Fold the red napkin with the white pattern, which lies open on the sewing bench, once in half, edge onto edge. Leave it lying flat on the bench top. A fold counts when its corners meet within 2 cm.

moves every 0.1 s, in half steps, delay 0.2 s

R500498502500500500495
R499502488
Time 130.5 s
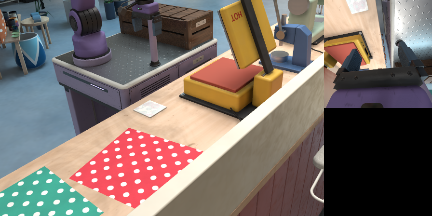C531 R478604568500600500427500568094e417493626

R498506467500498500492
R497512445
R495514427500496500490
R493518413
R493520403498496500490
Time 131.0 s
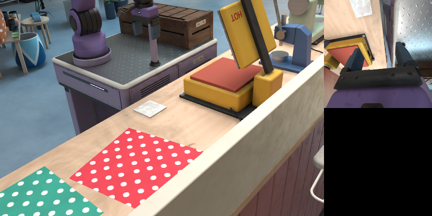C531 R477606557500600500426500567071e421494619

R493524397498494500500
R494524399500494500490
R492526397500496500500
R492526397498496500490
R494528399498496500500
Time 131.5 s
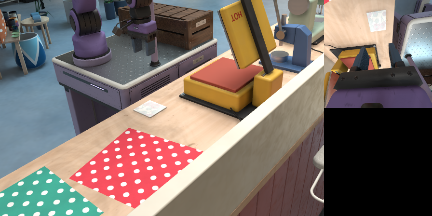C531 R475613529500600501423499564051e428502599

R494530399500496500491
R492532401500496498500
R492534401498494499500
R494536401
R495538404498496500500
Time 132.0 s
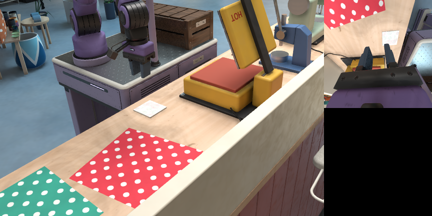C531 R472622501500600501420500560032e432514578

R494540407498496500500
R494542407498496500500
R494546407500494500500
R494546407
R493546411498496500500
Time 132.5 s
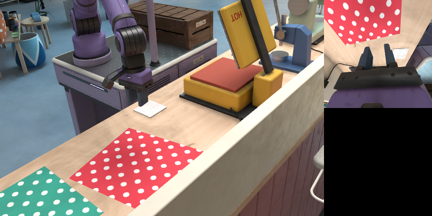C531 R470633474500600501418499557032e435533558

R495540421498496500500
R497534435
R496528448498498499500
R499516469
hold
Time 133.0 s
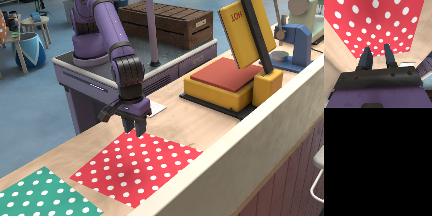C531 R468644454500600501416500554032e435554544

hold
R500496502
hold
hold
R501510504
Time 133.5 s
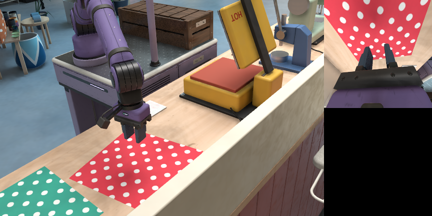C531 R469645452500600500416500554032e436556543

R501528504
R500548502
R499560502
R501564504
R501562504
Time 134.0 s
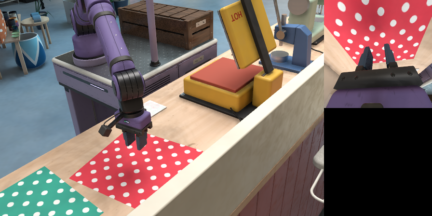C531 R469655452500600500416500554032e436560540

R501550504500498500500
R499538502
R500522502500500500500
hold
hold
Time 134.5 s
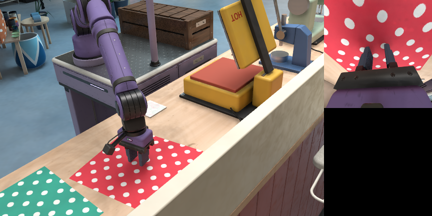C531 R469668452500600500416500554032e437568538

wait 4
R499494504
hold
hold
hold
R501498504
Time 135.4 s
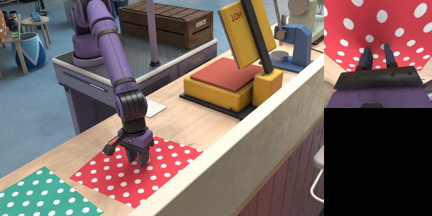C531 R469668452500600500416500554032e437567538

R501500504
hold
R499502502
hold
R500502502
hold
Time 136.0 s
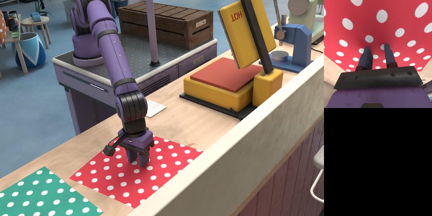C531 R469669452500600500416500554032e437568538

R501502504
R496500509
R492502518
R488500528
R484500535
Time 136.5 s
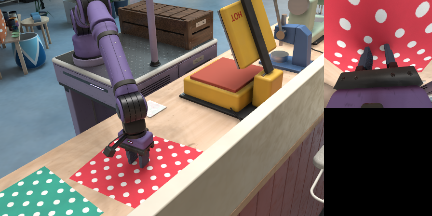C531 R468670454500600500416500554032e437567538

R481500540
R481500542
R482500537
R487500530
R491500521
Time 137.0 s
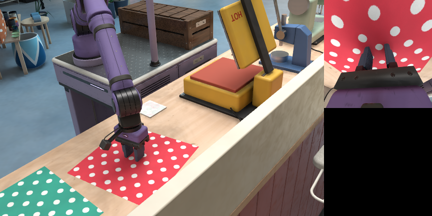C531 R464670463500600500416500554032e435557542

hold
hold
hold
R510480498
R522464490
R540454480
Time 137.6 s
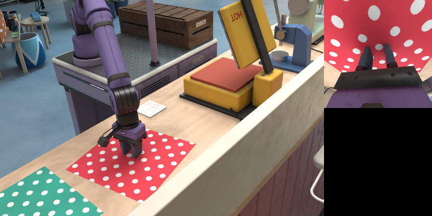C531 R463669465500600500416500554032e435555543

R553456471
R571466460
R579482454
R587498452
R580512456
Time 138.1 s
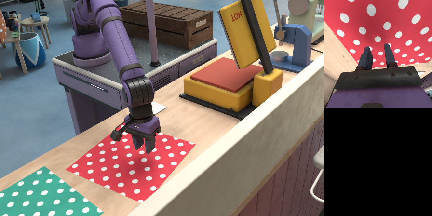C531 R479660456500600501416500554032e443564541

R566526466
R549534474
R533532484
R520524491
R509510496
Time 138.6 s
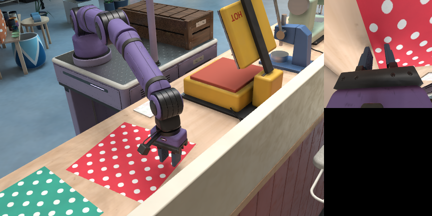C531 R495667446500600501416499554032e452591537

R504502499
hold
hold
hold
R500500502
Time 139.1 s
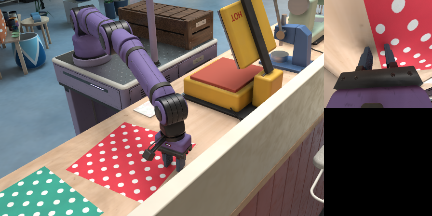C531 R496669445500600500416500554032e452596537

R500502502
R501504504
R501504504
R501504504
R500504502
hold
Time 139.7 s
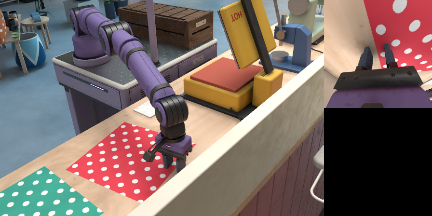C531 R496670445500600500416500554032e453597537

R499506502
hold
R499506502500500500492
R500504502
hold
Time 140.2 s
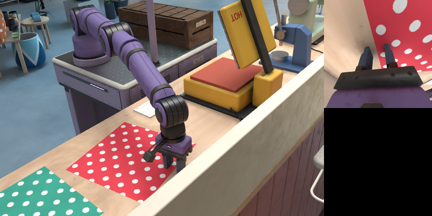C531 R496670445500600501416499554031e453598537

R501504504
R501504504500500500492
hold
R501506504500500500492
hold
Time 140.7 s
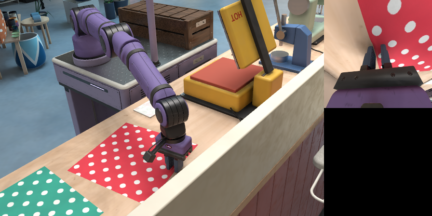C531 R496670445499600501416499554017e453599537

R501504504
hold
R501504504500500498495
hold
hold
hold
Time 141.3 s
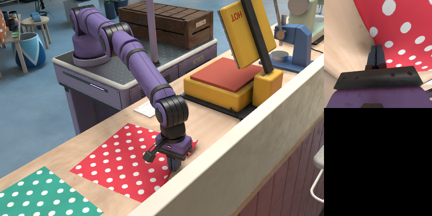C531 R496670445500600500416500554002e453598537

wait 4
R499504502493500489500
R499502502487500479500
R495500505483500473500
R495498505483500471500
R495498505483500471500
